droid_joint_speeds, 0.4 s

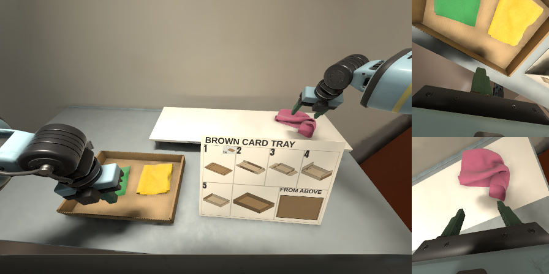R joints 127 49 -114 78 88 -66 46, 640 -401 222, 36 -10 -93, -28 -96 0, 74. L joints 133 63 -120 140 -90 77 -93, 322 258 171, 0 0 -100, 22 -98 0, 0. Torso joints 458. Base. Head 0 46. Camera 162 0 576, 70 0 -72, 0 -100 0

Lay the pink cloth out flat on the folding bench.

[-0.02, 0.00, -0.18, -0.08, -0.08, 0.09, 0.39, 0.26, 0.03, 0.01, 0.02, 0.01, 0.02, 0.02, 0.00, 1.00, -0.006, 0.000, 0.000, 0.000, 0.00, 0.00]
